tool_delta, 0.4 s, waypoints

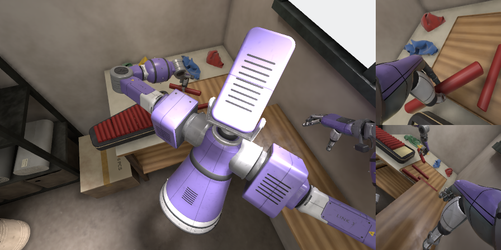R 500 634 325, 0 100 0, -43 0 90, 96, tips 15 -12 123, 21 106 124, 4 106 125, -13 107 122. L -17 881 782, -7 97 -21, -30 -22 -93, 10, tips 15 -30 124, 16 -66 126, 7 -45 63, -10 -44 55. Base. Camera 1006, 0 86 51, 100 0 0

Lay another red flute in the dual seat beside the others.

R500500500 L449586518483486548490t502491498i501510498r500500500 B500500500
